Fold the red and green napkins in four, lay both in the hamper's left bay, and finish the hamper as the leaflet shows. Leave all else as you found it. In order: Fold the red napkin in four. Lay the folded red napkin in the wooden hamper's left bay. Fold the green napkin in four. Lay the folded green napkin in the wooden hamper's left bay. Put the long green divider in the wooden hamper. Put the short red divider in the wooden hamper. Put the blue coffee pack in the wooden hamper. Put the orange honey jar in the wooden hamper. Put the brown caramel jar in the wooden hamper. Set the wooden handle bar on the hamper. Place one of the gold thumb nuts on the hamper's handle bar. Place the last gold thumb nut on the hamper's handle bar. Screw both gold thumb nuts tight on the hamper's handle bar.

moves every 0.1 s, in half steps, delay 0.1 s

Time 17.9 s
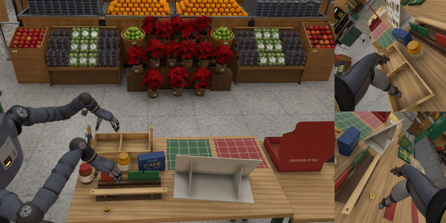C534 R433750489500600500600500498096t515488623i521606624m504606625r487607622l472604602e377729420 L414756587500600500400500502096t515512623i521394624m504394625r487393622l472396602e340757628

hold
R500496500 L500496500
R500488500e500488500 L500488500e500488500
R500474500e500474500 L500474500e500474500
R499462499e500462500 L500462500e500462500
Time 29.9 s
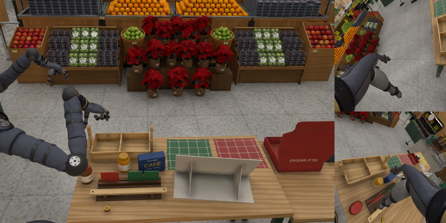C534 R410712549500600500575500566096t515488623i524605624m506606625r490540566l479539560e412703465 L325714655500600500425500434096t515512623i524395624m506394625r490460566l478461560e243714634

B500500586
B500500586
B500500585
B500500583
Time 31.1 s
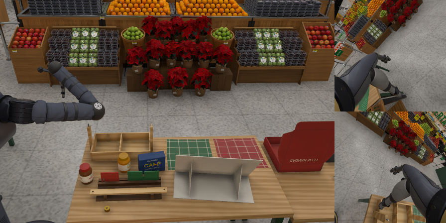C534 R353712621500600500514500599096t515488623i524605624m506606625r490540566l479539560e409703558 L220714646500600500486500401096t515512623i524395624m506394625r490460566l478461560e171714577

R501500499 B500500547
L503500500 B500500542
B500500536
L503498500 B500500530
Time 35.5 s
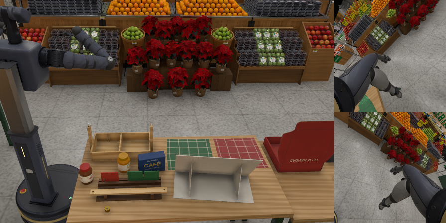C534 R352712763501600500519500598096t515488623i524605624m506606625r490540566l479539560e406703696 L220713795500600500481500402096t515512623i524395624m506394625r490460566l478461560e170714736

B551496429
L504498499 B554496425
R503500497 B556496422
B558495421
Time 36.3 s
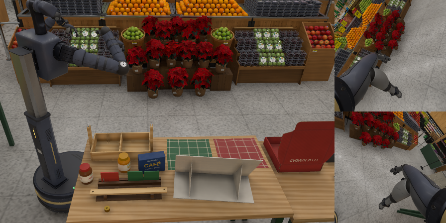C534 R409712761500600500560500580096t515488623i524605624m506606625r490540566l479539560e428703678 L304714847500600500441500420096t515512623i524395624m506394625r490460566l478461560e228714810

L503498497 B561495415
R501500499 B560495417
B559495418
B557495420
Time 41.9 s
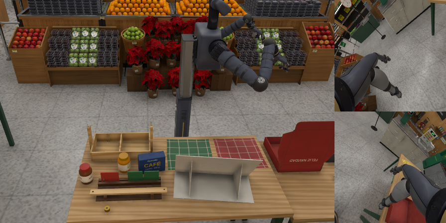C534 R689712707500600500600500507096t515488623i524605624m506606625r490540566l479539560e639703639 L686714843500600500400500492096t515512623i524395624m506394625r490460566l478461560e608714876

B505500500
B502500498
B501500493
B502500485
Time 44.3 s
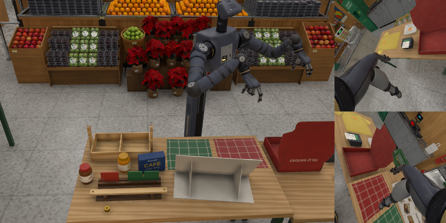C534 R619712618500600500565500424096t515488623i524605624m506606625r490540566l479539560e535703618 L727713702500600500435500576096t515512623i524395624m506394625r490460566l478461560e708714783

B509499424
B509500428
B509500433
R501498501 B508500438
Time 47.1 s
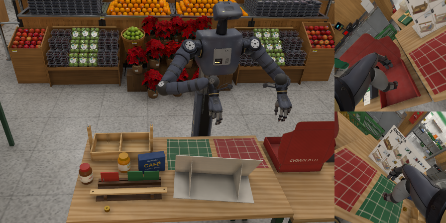C534 R574745601500600500513500401047t515515624i524576625m506579625r490540566l479539560e496720647 L667746613500600501487499599048t515485624i524424625m506421625r490460566l478461560e699731701

R541582487497506500500t501514498i499492499m500493498r500501498l500500498e538534504 L439578462500506500500t500493499i500504499m500504499r500500499l500500499
R538582487497506500500t500503500i500498500m500498500r500501500l500500499 L438580464500506500500t500499500i500501500m501500500r500499500
R535576484500506500500t500499500i500502500m501500500l501500500 L440576464
R530562487t499494501m500503501r500500501l500500501 L450562471497504500500i500498501l501500500
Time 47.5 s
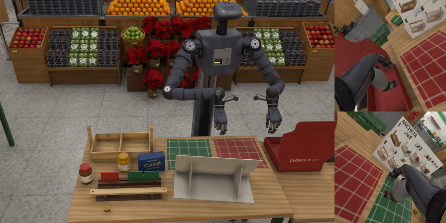C534 R583763598500600500508500400032t516524623i523571625m506573624r490540565l479539559e505727648 L654763604500600501492499600038t515480624i524427625m506426625r490460566l478461559e689737696

R521544490499502499500 L466546480497504500500i500499500
R510522496499502499500 L484524490
Lr500501500
hold
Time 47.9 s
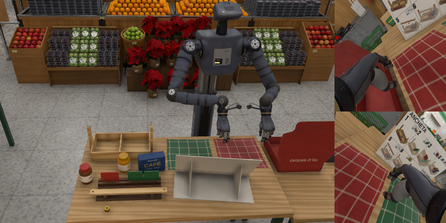C534 R588773596500600500506500400041t515519624i524575625m506575625r490541566l478539560e510731649 L646774599500600501494499600042t515482624i524425625m507424625r490459566l479461559e682741694

R500500500
R500504500 L500504500
R499518499 L499520499
R496538499 L497540497
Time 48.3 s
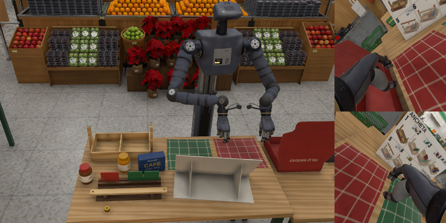C534 R588774596500600500506500400042t515519624i524575625m506575625r490541566l478539560e510731649 L646774599500600500494500600042t515482624i524425625m507424625r490460566l479461559e682741694

R497562500 L496562496
R497578500e504518516 L496576496
R497584500e507518516 L496582499
R496576499e510518515 L496578499
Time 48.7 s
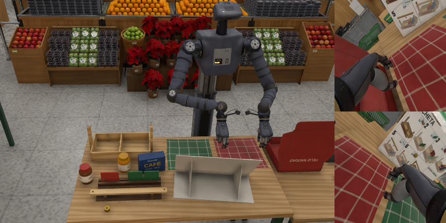C534 R587786596500600501506501400042t515519624i524575625m506575625r490541566l478539560e511735652 L645786599500600501494499600042t515482624i524425625m507424625r490460566l479461559e679743695

R497558500e509516514 L499560501
R499540501e506512508 L500538503
R499524501 L500522503
R499514501 L500516503
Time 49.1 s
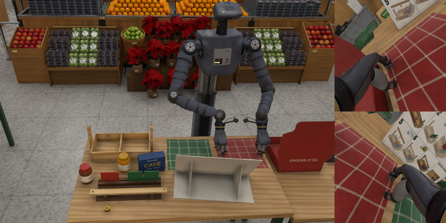C534 R587799595500600500506500400042t515519624i524575625m506575625r490541566l478539560e513738655 L645799599500600500494500600042t515482624i524425625m507424625r490460566l479461559e676746697

R500506500
hold
Lm499500500
Rm501500500
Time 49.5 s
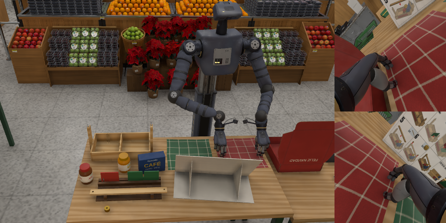C534 R587800596500600500506500400042t515519624i524575625m506575625r490541566l478539560e513738655 L645800599500600500494500600042t515482624i524425625m506425625r490460566l479461559e676746697

Rt500505500i500496500m501496500 Lt500496500i500504500m500504500
Rt500506500 Lt500495500
Ri500496500m500496500 Li500504500m500504500
R501504499t501505500i500496500m499496500 Lt500495500i500504500m500505500
Rt501505500i500496500m499496500 L500504497i500504500
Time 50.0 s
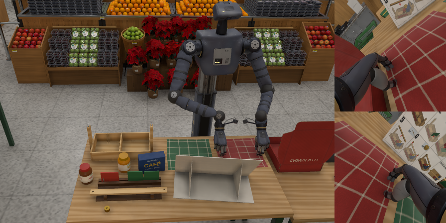C534 R587800596500600500506500400034t514522624i524571625m507571625r490541566l478539560e513738655 L645800599500600500494500600035t515479624i524429625m506429625r490460566l479461559e676746697

R504504499t501505500i500496500m500496500 L499504499t500495500i500504500m500505500
Rt501505500i500496500m500496500 L499506499t500495500i500504500m500505500
R503506500t501505500i500496500m500496500 L499504499t501495500i500504500m500505500
R503506500t501506500i500495500m500496500 L499504499t501494500i500504500m500505500
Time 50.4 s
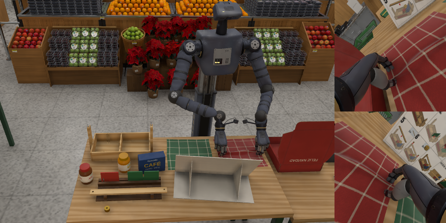C534 R587800596500600500506500400025t514526625i524566625m506566625r490541566l478539560e513738655 L644800599500600500494500600028t514477625i524434625m506435625r490460566l479461559e675746697

Rt501506500i500495500m500496500 Lt501493500i500504500m500505500
R501506499t501506499i500495500m500496500 L499504499t501494500i500504500m500505500
R501506499t501507499i500495500m500496500 Lt501493499i500504500m500505500
Rt501507499i500495500m500496500 Lt501493499i500505500m500505500
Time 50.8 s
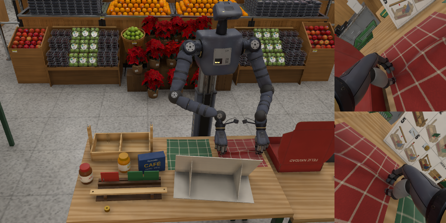C534 R588800596500600500506500400014t514531624i524560625m506561625r490541566l478539560e514739655 L644800599500600500494500600016t514471625i524439625m506441625r490460566l479461559e675746697

Ri500495500m500496500 Lt501493499i500505500m500505500
R500504500t500503500i500495500m500496500 L501504499i500505500m500505500
Rt500503500i500495500m500495500 Lt500496500i500505500m500505500
Rt500503500i500495500m500495500 Lt500496500i500505500m500505500
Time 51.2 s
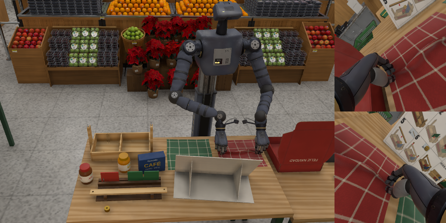C534 R588800595500600500506500400004t515536624i524554625m506556625r490541566l478539560e514739655 L644800598500600500494500600005t515465624i524444625m506447625r490460566l479461559e675746697

Rt500504500i500495500m500495500 Lt500496500i500505500m500505500
Rt500504500i500495499m500495500 Lt500495500i500505500m500505500
Rt500504500i500496499m500495500 L501502501t500495500i500505499
R500502503t500505500m500495500 Lt500494500
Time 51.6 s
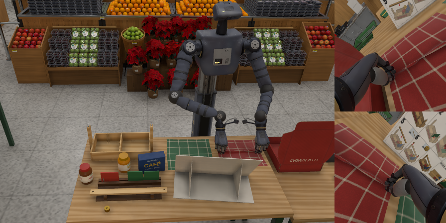C534 R588800595500600500506500400000t515538625i524550626m506551626r490541566l478539560e514739655 L644800599500600500494500600000t515463625i524450626m507452626r490460566l479461559e675746697

Rt500505499m500498499 Lt500493499
R500504500t501511496i498494498m499495497r500500498l501500498 L501502501t500491499i499503499
R499502499t502517494i497491497m499492496r500500497 L503500500t500491497i498503499m499504498r500500499
R499498499t502518493i497491496m499491495l501501497 L503498500t501486495i497506498m499507496r500500497l500500498
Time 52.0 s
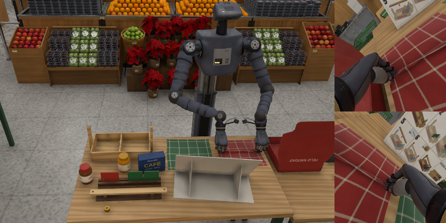C534 R588800596500600500506500400000t515539625i524549625m506550626r490541565l479539559e514739655 L644800599500600500494500600000t515461626i525451625m507452626r490460566l479461559e675746697

R501494499t502518494r500500497 L499494499t501483493i497508497m499509495
R504488501r500500497l501500497 L494486500m499507496r500500497l501500497
R504480501l500500498 L494478500t501485494r500500497
R501470499m499491496r500500497l500500498 L499470499r500500497l501499498
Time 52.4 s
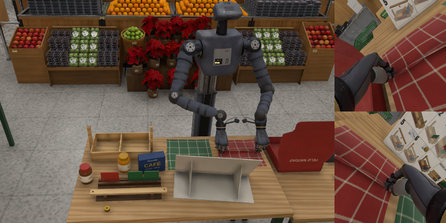C534 R589798596500600500506500400000t514539625i525548625m506550626r490540561l479539556e514738654 L643798599500600500494500600000t516458625i524452625m507454625r490460563l479461557e675746697

R500458494l500500498 L500460494r500500497l500500498
R500450492r500501497l500501498 L501450490r500500497l500500498
R500444486l500501498 L501446487l500500498
R500442483r500501498l500501498e497476477 L501442484t499500500i500498500m500496500r500499498e511480477
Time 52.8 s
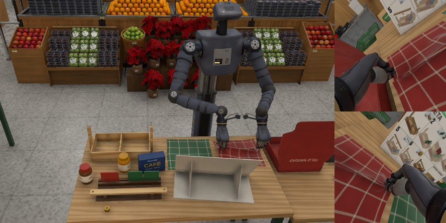C534 R589789594500600500506500400000t514539625i525548625m506550626r490541558l479540553e513736653 L644789597500600500494500600000t516457624i524451625m506454625r490460560l479461554e676745695

R500438477r500501498e500472475 L501434482r499498501l500499501
R500432475l500501499e501472476 L503428475t499500500r499499504l500500503
R500430472r499501499e506472475 L501428470t500495498i499501499m500500499r500500505l500500504
R501432470r499501499e508470474 L500432469t500493498i499502499m500502499r500500503
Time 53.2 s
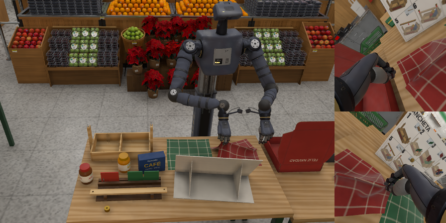C534 R589775589500600500506500400000t514539625i525548625m506550626r490542556l478541551e513731648 L644775593500600500494500600000t515458625i524451625m506451625r490459561l479460555e678740689

R503444475 L500444475t501492497r500499500l501500500
R503458483 L500460480t501490497i499502499m500503499r500499498l500500498
R503478491 L501480490t501492497m500502499r500499497
Lr500500498
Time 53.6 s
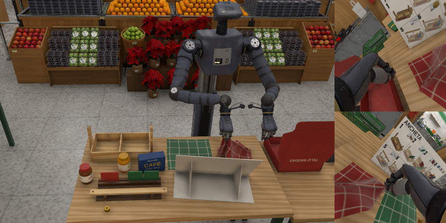C534 R589765585500600500506500400000t514539625i525548625m506550626r490543556l478542551e514726644 L644764588500600500494500600000t515458624i523452625m506451625r490459562l479460556e677735683

R500500500
Lt501491497
Lr500500499l501499499
hold
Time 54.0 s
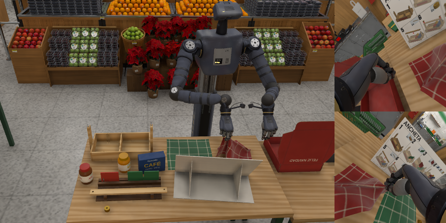C534 R589764584500600500506500400000t514539625i525548625m506550626r490543556l478542551e515725643 L644764588500600500494500600000t515458624i523452625m506451625r490459560l478460555e677735682

hold
hold
hold
hold
hold
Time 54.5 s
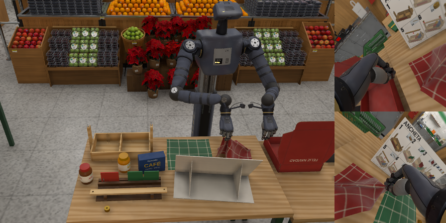C534 R589764584500600500506500400000t514539625i525548625m506550626r490543556l478542551e515726643 L644764588500600500494500600000t515458624i523452625m506451625r490459560l479459554e677735682

hold
hold
hold
hold
hold
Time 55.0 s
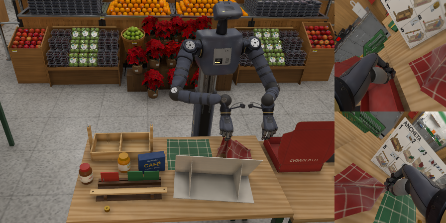C534 R589764584500600500506500400000t514539625i525548625m506550626r490543556l478542551e515726643 L644764588500600500494500600000t515458624i523452625m506451625r490459560l479459554e677735682

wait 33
L489516509500494500500i500499500
L479538519500488500500t501499499i501493501m500495500r500500501l500500501
L468562530500480500500t500514500i503483501m501484501r500500502l500500502
L461574537500474500500t500524500i502474501m500479501l500500503
